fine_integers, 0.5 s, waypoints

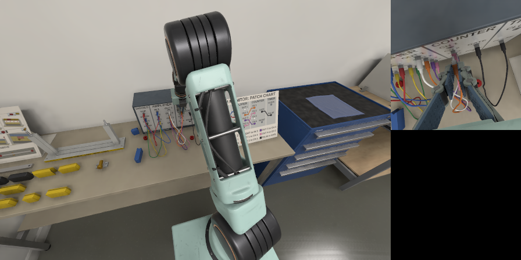R 651 34 192, 38 0 -92, -3 -100 -1, 10. Base. Head -14 46. Camera -2 115 707, 68 -17 -72, -25 -97 0
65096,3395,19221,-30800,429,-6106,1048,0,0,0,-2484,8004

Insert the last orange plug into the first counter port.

67520,3399,19349,-30797,421,-6121,0,16,0,0,-2484,7992
